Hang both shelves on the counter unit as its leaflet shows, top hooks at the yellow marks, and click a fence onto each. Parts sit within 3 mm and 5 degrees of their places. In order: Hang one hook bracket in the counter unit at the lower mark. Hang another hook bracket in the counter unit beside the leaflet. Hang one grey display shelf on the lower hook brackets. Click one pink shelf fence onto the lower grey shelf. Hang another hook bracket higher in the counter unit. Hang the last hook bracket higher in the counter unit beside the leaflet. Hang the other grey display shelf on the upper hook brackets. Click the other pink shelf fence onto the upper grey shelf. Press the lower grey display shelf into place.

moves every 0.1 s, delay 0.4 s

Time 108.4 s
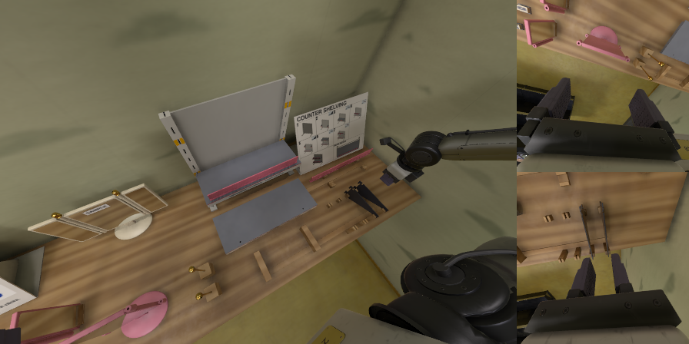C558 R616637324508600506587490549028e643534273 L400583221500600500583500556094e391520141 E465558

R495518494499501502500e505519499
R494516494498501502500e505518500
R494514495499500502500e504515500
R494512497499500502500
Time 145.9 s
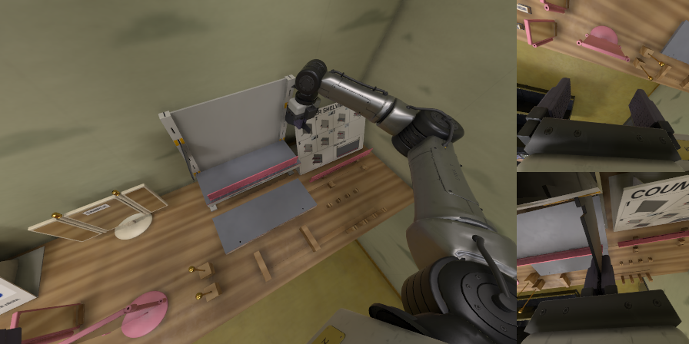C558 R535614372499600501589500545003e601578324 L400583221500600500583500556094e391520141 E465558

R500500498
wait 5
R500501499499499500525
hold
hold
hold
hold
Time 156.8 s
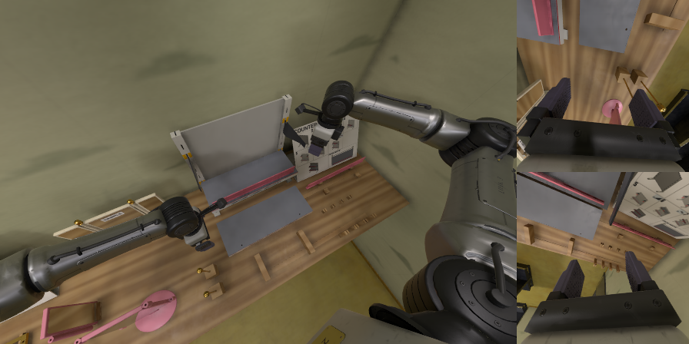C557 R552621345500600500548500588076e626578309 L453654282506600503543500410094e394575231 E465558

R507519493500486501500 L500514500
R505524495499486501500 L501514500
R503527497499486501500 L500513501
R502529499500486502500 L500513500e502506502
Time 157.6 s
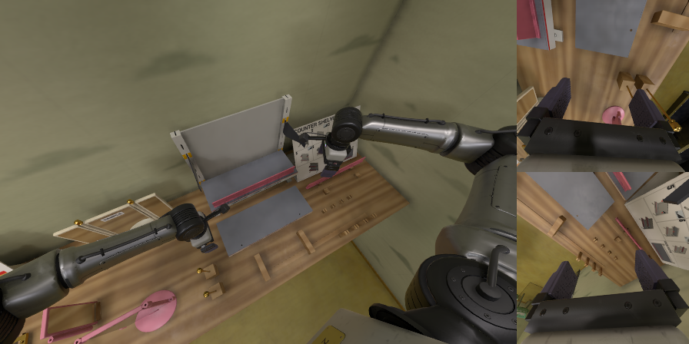C557 R558636337497600499506501600094e633578302 L454665282506600503544500410094e395583233 E465558

R502530499500486502500 L500514500
R502529499500485501500 L500514500
R502529500500485501500 L500514499
R501530500501486502500 L500513499
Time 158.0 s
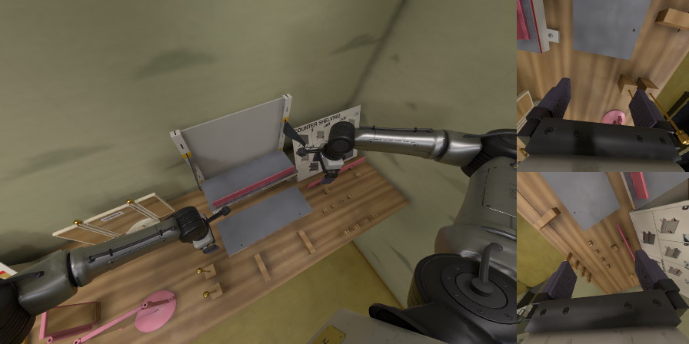C557 R559649336495600498485501599094e632580303 L454671282506600503544500410094e396586233 E465558

R501532499500487502500 L501513500
R501533500500491501500 L501513501e504506503
R501534501500495500500e491511507 L500513501
R501534500 L499511501
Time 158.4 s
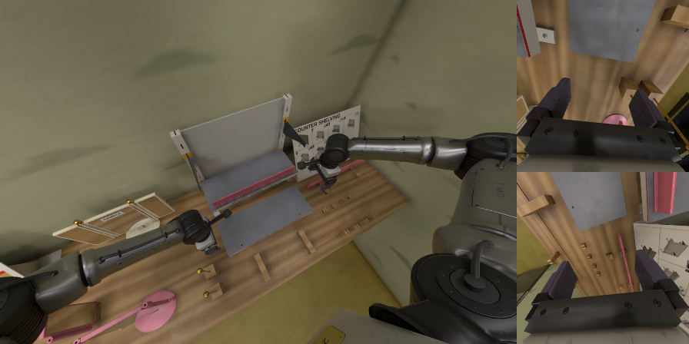C557 R560662336494600497463500593094e630584304 L454677282506600503544500410094e397590234 E465558

R500531500 L500511500
R501526499 L500509500
R501518500 L500506499
R501509500
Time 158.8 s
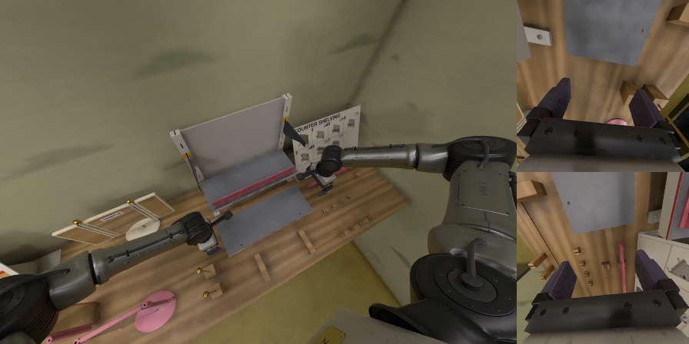C557 R560676336493600496454500589094e626589307 L454682282506600503543500410094e399593235 E465558

L500501500
hold
hold
hold
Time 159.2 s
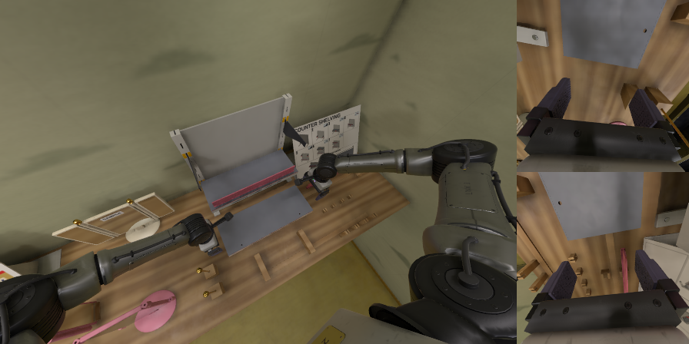C557 R561685336493600496455500589094e624592308 L454685282506600503544500410094e400595235 E465558

hold
R500503501 L500502500
R500505501 L500504500
R500506500 L500506500
R500505500 L500506500
R500505500 L500506500
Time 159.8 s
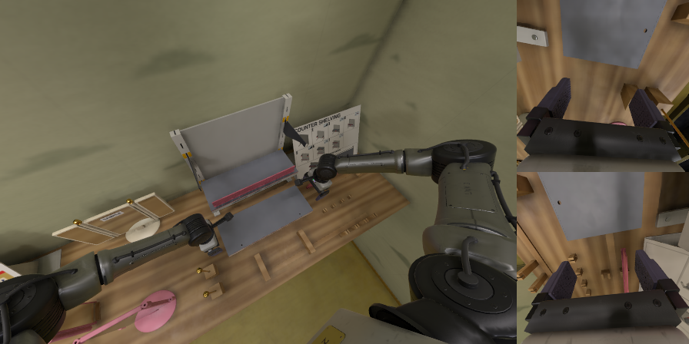C557 R561685336493600496455500589094e624592308 L454685282506600503544500410094e400595235 E465558

R500505500 L500506500
R500506500 L500506500
R500506500 L500505500
R500506500 L500505501
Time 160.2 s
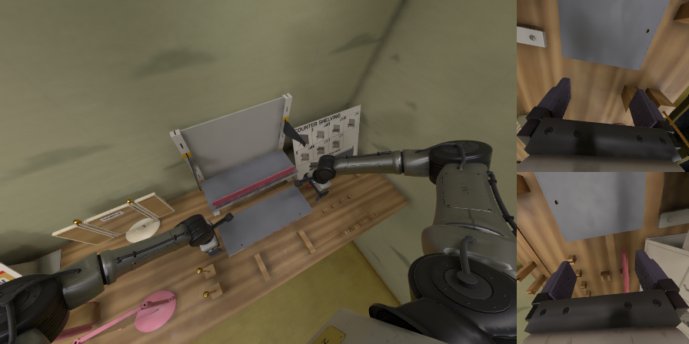C557 R561687336493600496455500589094e623594308 L454688282506600503544500410094e400597235 E465558

R500505500 L500506501
R500505500 L500506500
R500506500 L500506499
R500506500 L500506500
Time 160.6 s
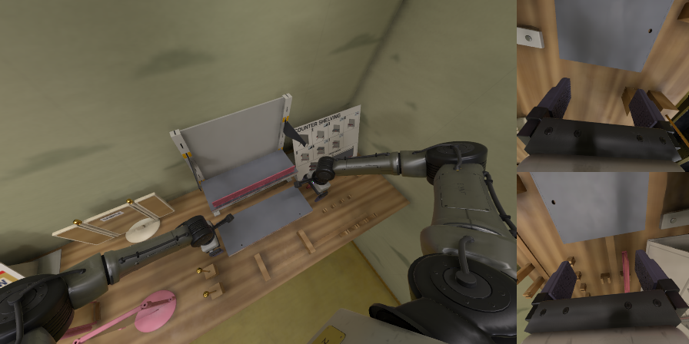C557 R561690336493600496455500589094e622595309 L454690282506600503544500410094e401598235 E465558

R500506500 L500506500
R500506500 L500505500
R500505500 L500505500
R500505500 L500506500
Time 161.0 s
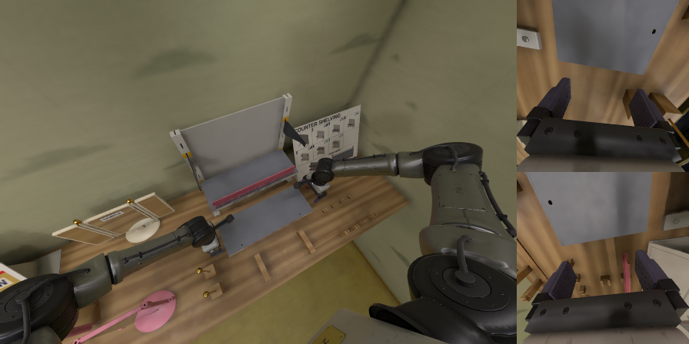C557 R561692336493600496455500589094e621596309 L454692282506600503544500410094e402600235 E465558

R500506500 L500506500
R500506500 L500506500
R500506499 L500506500e503501502
R500506499 L500506500
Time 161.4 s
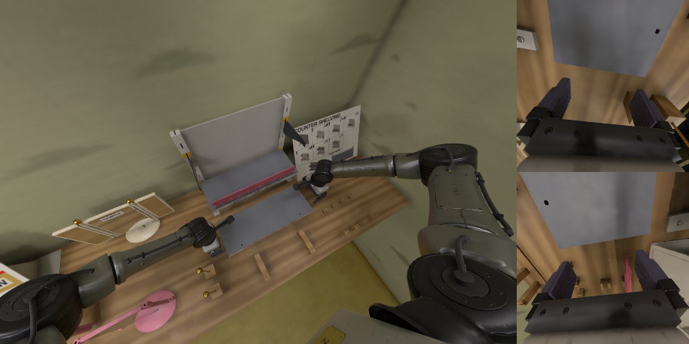C557 R561695336493600496455500589094e621598309 L454695282506600503544500410094e402602235 E465558

R501506500 L500505501
R500505500 L499506500
R500505500 L500506500
R500505500 L500506500
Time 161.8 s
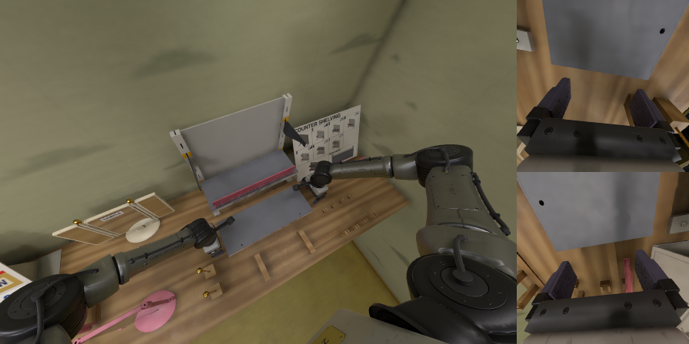C557 R561697336493600496455500589094e620599310 L454697282506600503544500410094e404603235 E465558

R500505500 L500506500
R500505500 L500506500
R500506500 L500506500
R500506500 L500505500
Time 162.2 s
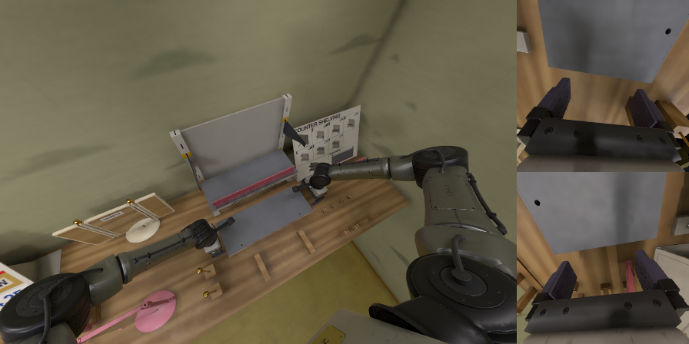C557 R561700336493600496455500589094e619601310 L454701282506600503544500410094e404605235 E465558

R500505500500500501500 L501505500
R500505500 L501506500
R500505500 L501506500
R500505500 L500506500
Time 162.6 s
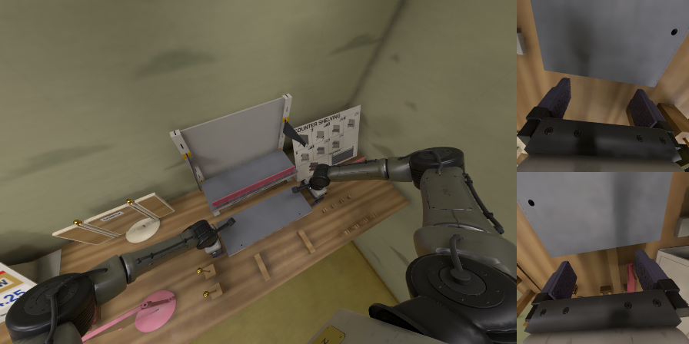C557 R561703336493600496455500589094e618602310 L454703282506600503544500410094e405607235 E465558

R500505500 L500506500
R500506500 L500506500
R499506500 L501505501
R499506500 L500505501
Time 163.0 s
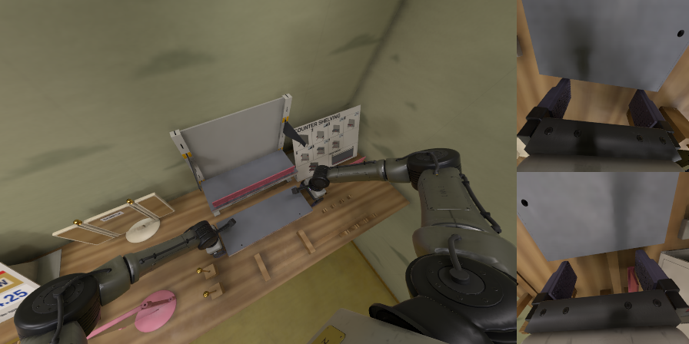C557 R561705336492600496455500589094e617603310 L454705282506600503544500410094e406609235 E465558

R500505500 L500506501
R500505499 L500506500
R500503499
hold
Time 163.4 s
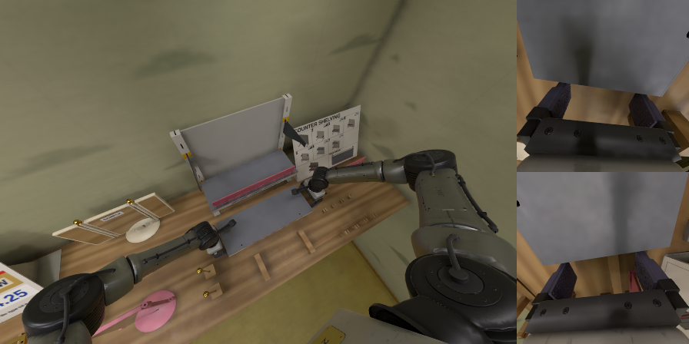C557 R561707336492600496455500589094e616605310 L454708282506600503544500410094e408611235 E465558

hold
L500500500
hold
hold
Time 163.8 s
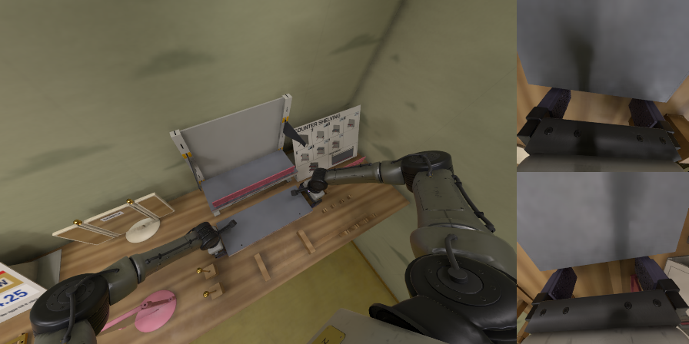C557 R561709335492600496455500589094e615606310 L454710282506600503543500410094e408612235 E465558

R499501500 L501499502
R496501498 L503499503
R494500497 L505499503
R494500497 L506500503
R493500496 L508500504
R492500496 L509500504
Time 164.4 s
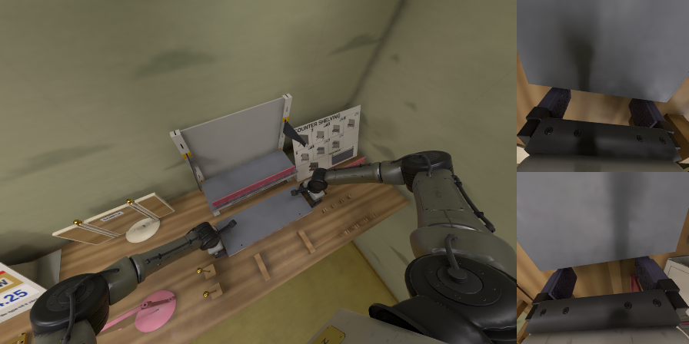C557 R560709335492600496455500589094e615606310 L455710283506600503544500410094e409612235 E465558

hold
hold
hold
hold
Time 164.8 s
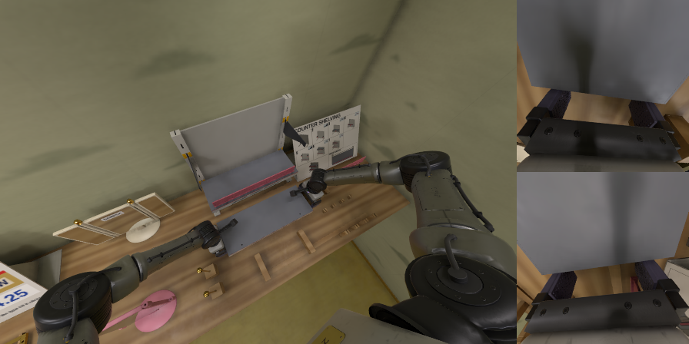C557 R560709335494600497455500589094e615606310 L455709283505600503543500410094e409612236 E465558

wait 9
R492499496 L509499503
R492497496 L509497503
R491496497 L510496503
R491494497 L509493504
R490492497 L508491504
R491491496 L509490504
R491491496 L509490503
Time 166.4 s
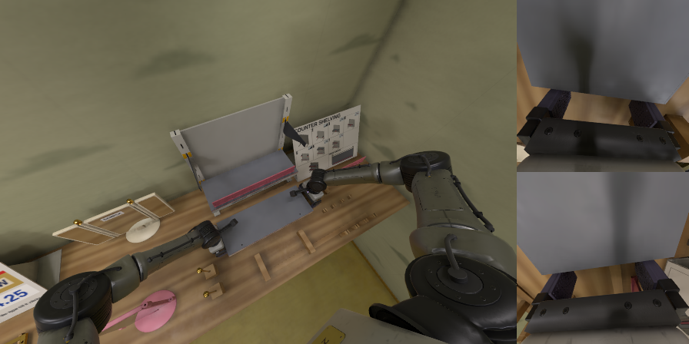C557 R560708335494600497455500589094e615606310 L455709283505600503543500410094e409612236 E465558

R492491496 L509490503
R491493496 L509492503
R491494496 L508493504
R491495497 L508494504
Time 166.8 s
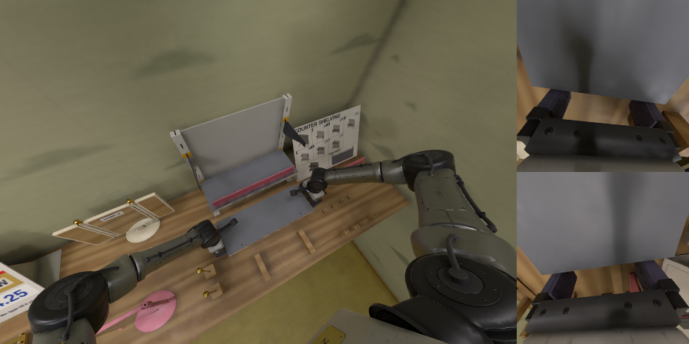C557 R560705335494600497455500589094e617604310 L455706283505600503543500410094e408610236 E465558

L508495504
hold
hold
hold
